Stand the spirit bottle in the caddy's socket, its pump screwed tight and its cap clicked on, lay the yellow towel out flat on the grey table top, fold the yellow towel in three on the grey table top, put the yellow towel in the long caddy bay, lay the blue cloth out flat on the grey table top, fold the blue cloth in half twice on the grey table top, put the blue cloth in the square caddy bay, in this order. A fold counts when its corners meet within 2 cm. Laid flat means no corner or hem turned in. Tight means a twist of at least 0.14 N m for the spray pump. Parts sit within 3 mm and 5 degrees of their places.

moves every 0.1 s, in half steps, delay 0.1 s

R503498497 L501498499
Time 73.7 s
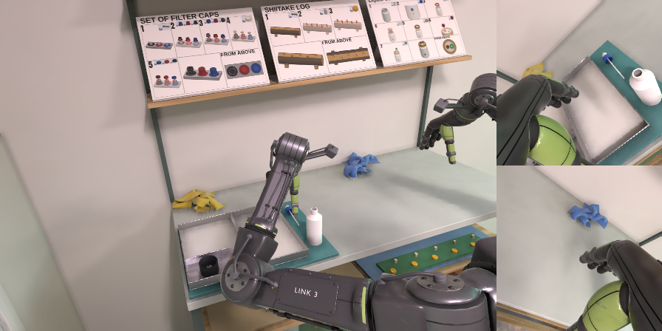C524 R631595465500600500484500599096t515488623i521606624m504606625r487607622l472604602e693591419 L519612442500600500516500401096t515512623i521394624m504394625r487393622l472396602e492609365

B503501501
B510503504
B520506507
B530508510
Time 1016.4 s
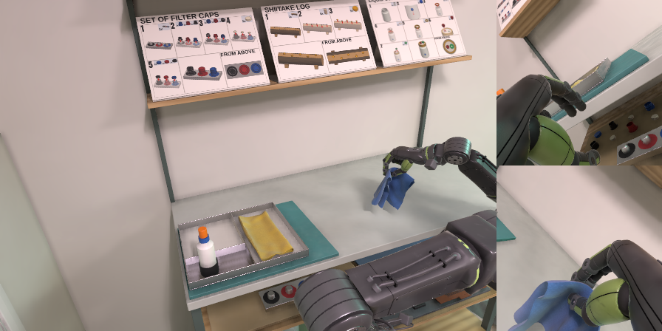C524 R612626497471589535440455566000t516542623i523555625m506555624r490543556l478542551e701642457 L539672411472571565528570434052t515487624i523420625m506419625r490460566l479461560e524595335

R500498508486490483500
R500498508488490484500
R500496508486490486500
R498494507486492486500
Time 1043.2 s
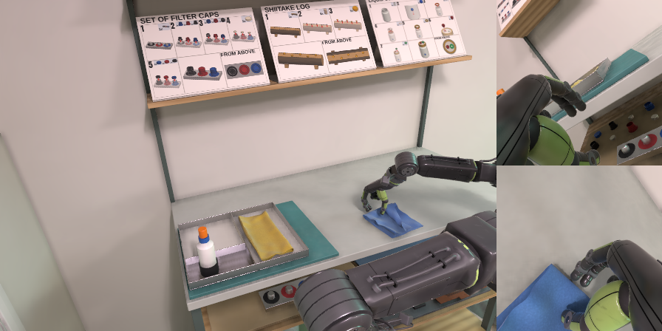C524 R605665502505600494436507577039t515520625i524574626m506574625r490541566l478539560e693621469 L539672411473571565528570434052t515487624i523420625m506419625r490460566l479461560e524595335

R501496501513500510500m500501500
R503496500510500507500t500499500
hold
hold
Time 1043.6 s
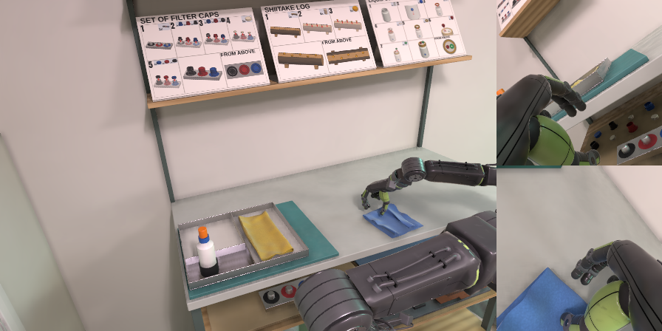C524 R605664503497600505436494577043t515517625i524576626m506576625r490541566l478539560e698624468 L539672411473571565528570434052t515487624i523420625m506419625r490460566l479461560e524595335

hold
R506492497499494501500
R509484492499486501500
R513478487500478500500
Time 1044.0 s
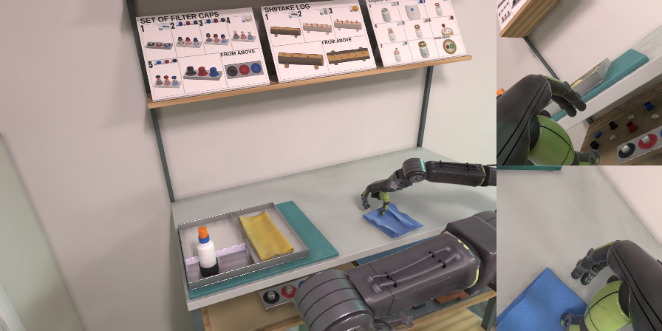C524 R605664503496600505435494576043t515517625i524576626m506576625r490541566l479539560e699624468 L539672411473571565528570434052t515487624i523420625m506419625r490460566l479461560e524595335

R513478485499472499500
R517484483499470499500
R519492482499466499500i500501500e530486505
R520496481500464500500
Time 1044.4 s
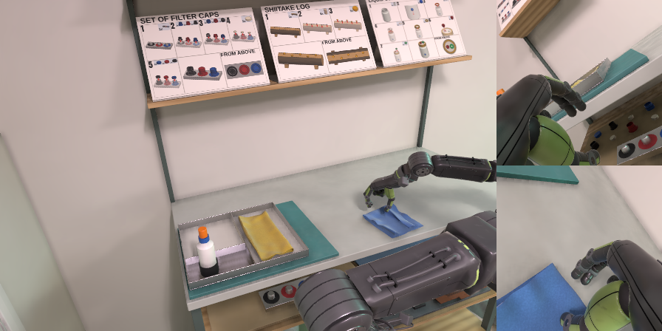C524 R607660500496600504422495562043t515517625i524576626m506576625r490541566l479539560e704622469 L539672411473571565528570434052t515487624i523420625m506419625r490460566l479461560e524595335

R522496479500464500500
R522496479497466500500
R520496481497466500500t500499500m500501500
R520496481500464500500
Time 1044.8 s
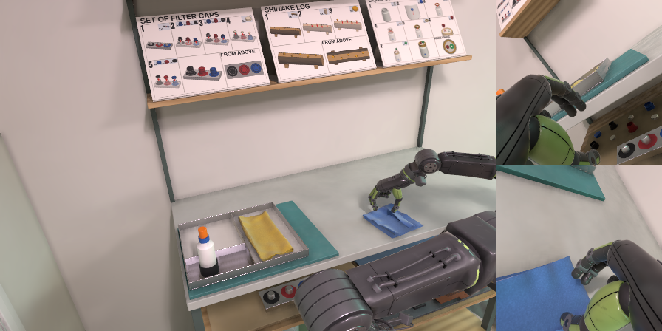C524 R611660496496600502408495539044t515517625i524577626m506576625r490541566l479539560e710620469 L539672411473571565528570434052t515487624i523420625m506419625r490460566l479461560e524595335

R520498481500464500500
R519498479499464499500
R520500478500466497500
R519502476501466499500
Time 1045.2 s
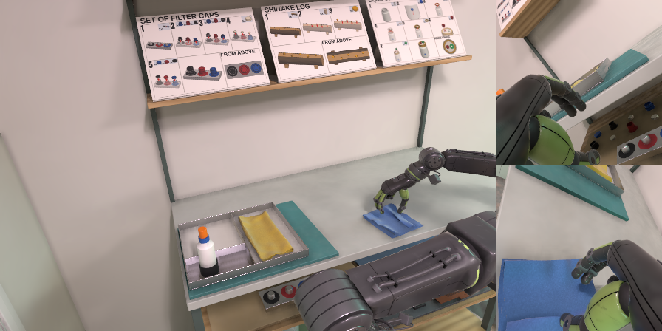C524 R615660491496600500401496513045t515517625i524577626m506577625r490541566l479539560e714619469 L539672411473571565528570434052t515487624i523420625m506419625r490460566l479461560e524595335

R519506473499464499500
R517510475499464499500
R515514478499466499500
R512520486501474499500
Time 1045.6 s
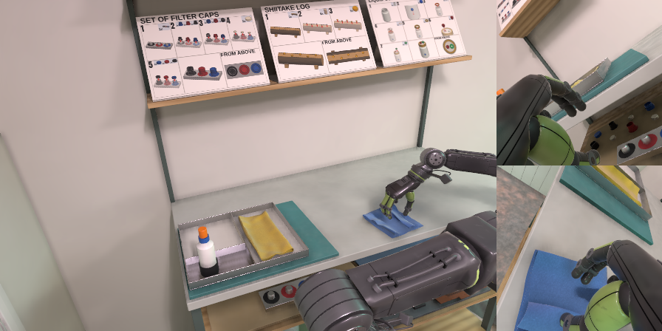C524 R619661486497600500401497487045t515517625i524577626m506577625r490541566l479539560e715620469 L539672411472571565528570434052t515487624i523420625m506419625r490460566l479461560e524595335

R509522492501484499500
R506520494500492500500e499502499
R503516497
R503508500500498500500
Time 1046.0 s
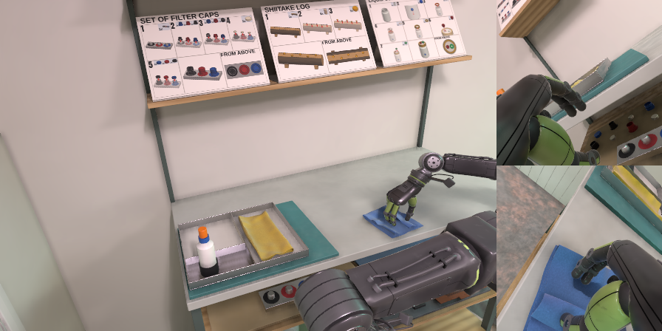C524 R620666484498600500404498473045t515517625i524577626m506577625r490541566l479539560e714622468 L539672411473571565528570434052t515487624i523420625m506419625r490460566l479461560e524595335

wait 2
R501498499
hold
R501500499
R501504501500502500500
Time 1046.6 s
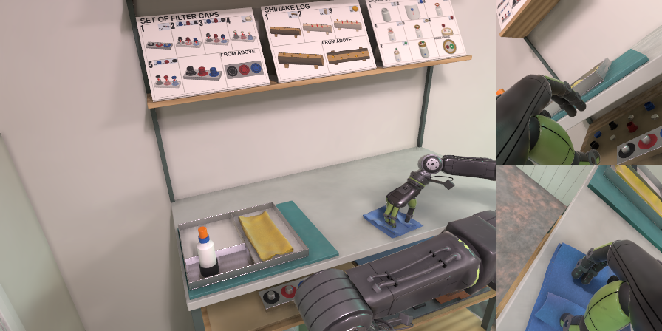C524 R620667484498600499404498472045t515517625i524577626m506577625r490541566l479539560e714622468 L539672411473571565528570434052t515487624i523420625m506419625r490460566l479461560e524595335

hold
R503502500t500496500i500504500m500503500
hold
R504502499t500493500i500505500m500505500
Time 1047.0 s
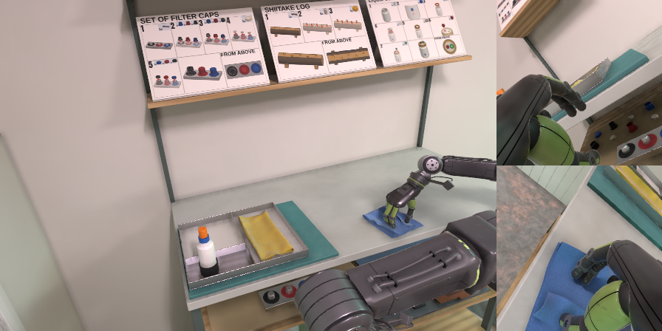C524 R620668484498600499404498473046t515516625i524577626m506578625r490541566l479539560e714622468 L539672411472571565528570434052t515487624i523420625m506419625r490460566l479461560e524595335

R507502499t500492500i500504500m500504500
Rt500491500i500504500m500504500
R507502502t500490500i500505500m500505500
R507502502t500490499i500505500m500505500
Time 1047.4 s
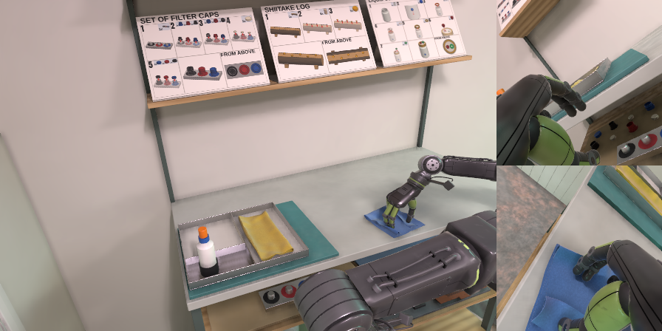C524 R620668484498600500404498473058t515510624i524583626m506583625r490541566l479539560e714622468 L539672411472571565528570434052t515487624i523420625m506419625r490460566l479461560e524595335

R507500502t500489499i500505500m500506500
R507500499t500489499i500506500m500507500
R507500499t500491499i500505500
R506500500t501491499i500506500m500507500
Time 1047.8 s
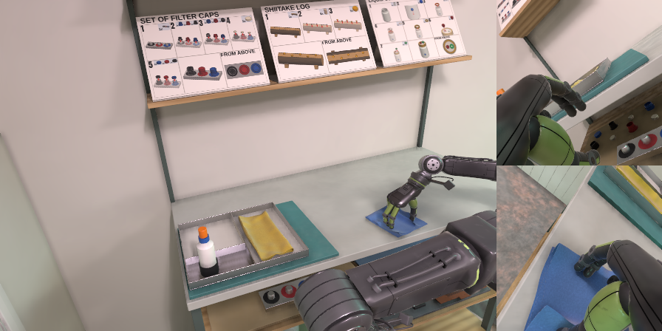C524 R621668485498600499404498473077t515498624i524590626m507590625r490541566l479539560e715622468 L539672411473571565528570434052t515487624i523420625m506419625r490460566l479461560e524595335

Rm500506500
R506500500t501493500i500506500m500509500
hold
R506500500t500498500m499506499
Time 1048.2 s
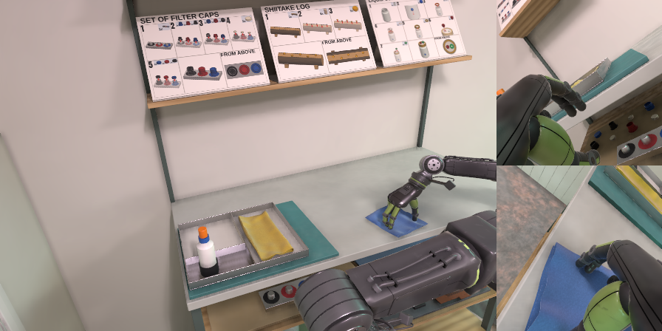C524 R622668485498600499404498473092t515490623i524597626m507598626r490541566l479539560e715622468 L539672411473571565528570434052t515487624i523420625m506419625r490460566l479461560e524595335

Rt500501500
Rt500502501m500501500
Rt500508502m500498500
Rt500513503i500497501m500494501r500500498l500500498
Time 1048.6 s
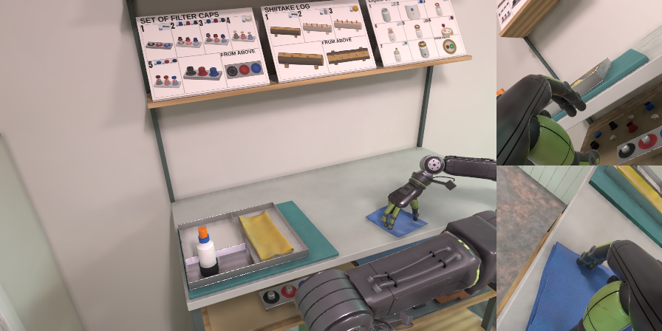C524 R622668485498600499404498473096t515489623i524599626m506603625r490541566l479539560e715622468 L539672411472571565528570434052t515487624i523420625m506419625r490460566l479461560e524595335

Rt500518503i500494501m500492501r500500497l501500497
Rt500518503i500494501m500493501
Rt500512501r500500497l501501497
Rt500505500i500500499m500500499r500500497
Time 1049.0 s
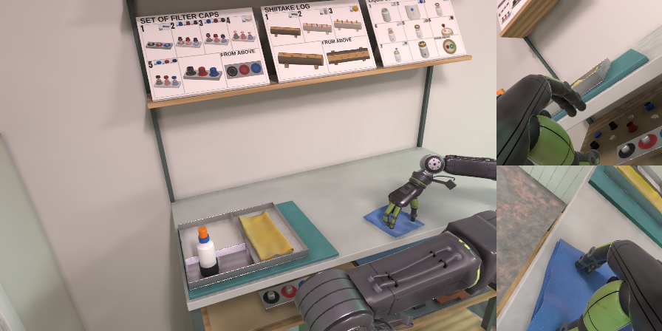C524 R623668485499600500404499473077t515502626i524594627m506595626r490540563l479539557e715622468 L539672411472571565527570434052t515487624i523420625m506419625r490460566l479461560e524595335

Rt501501499i500501499l500500498
Rt501500499r500500497l500500498
Rr500501498
R501502499500498500500t500501500r500501499l500501500
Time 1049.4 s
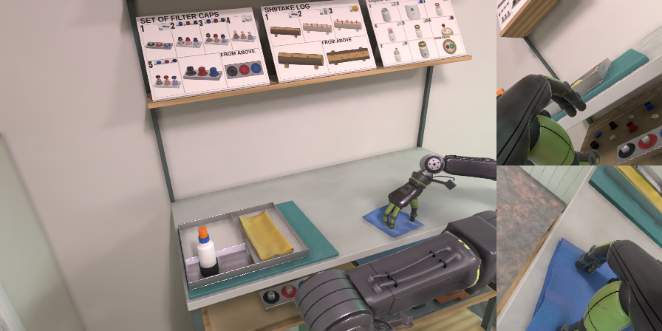C524 R622668485499600500404499473078t515502625i524594626m506595625r490540560l479540554e715622468 L539672411473571565528570434052t515487624i523420625m506419625r490460566l479461560e524595335

R501500499500498497500i500499499m500499500r500501501l500500501
Rt501500500r500500503l500500502
Rl500499502
Rr500499503l500499502
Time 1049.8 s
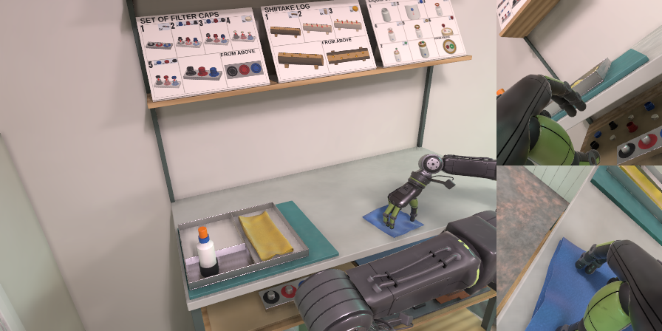C524 R622668485500600500404500472077t515502625i524593625m506595625r490541561l479540555e714622468 L539672411473571565528570434052t515487624i523420625m506419625r490460566l479461560e524595335

Rt500501500i500499500m500499500l500499502
hold
Rr500500501
Rl501500501
Rm500499500r500500501
hold
R500500497500504500500
R500500497500510500500
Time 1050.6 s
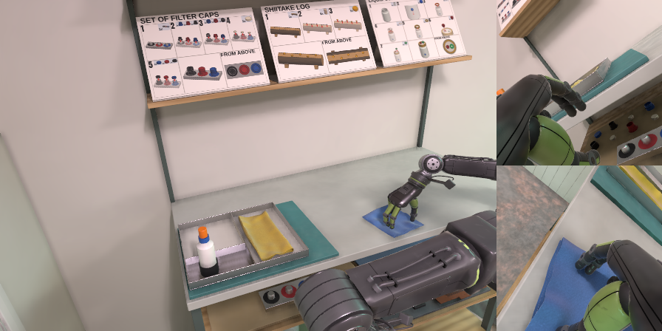C524 R622668485500600500404500472077t515502624i524592625m506594625r490540565l479539558e714622468 L539672411472571565528570434052t515487624i523420625m506419625r490460566l479461560e524595335

R499500496500518500500
R497500497500526500500
R496500496500530500500
R496500496500530500500
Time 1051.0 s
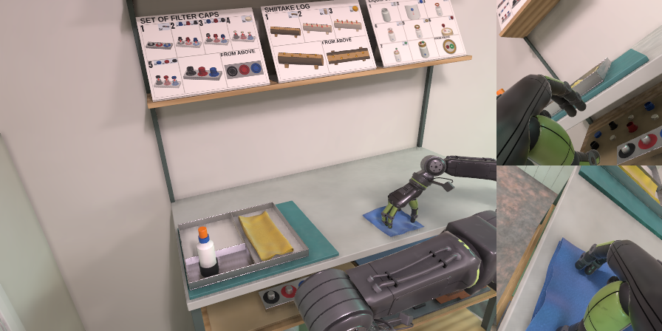C524 R621668485501600500401501487076t515502624i524592625m506594625r490540565l479539558e716622468 L539672411472571565528570434052t515487624i523420625m506419625r490460566l479461560e524595335

R494500497500532500500
R494500500500532500500
R494500500501532501500
R494502500501530501500
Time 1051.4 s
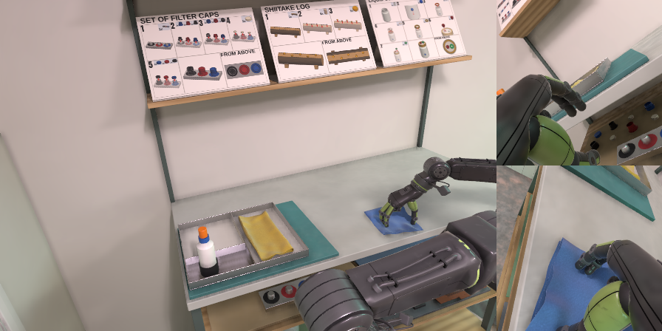C524 R620668484501600500401501511076t515502624i524592625m506594625r490540565l479539558e717622467 L539672411472571565528570434052t515487624i523420625m506419625r490460566l479461560e524595335

R494500500500530500500
R493500498500532500500
R493500498500532500500
R494500500500532500500
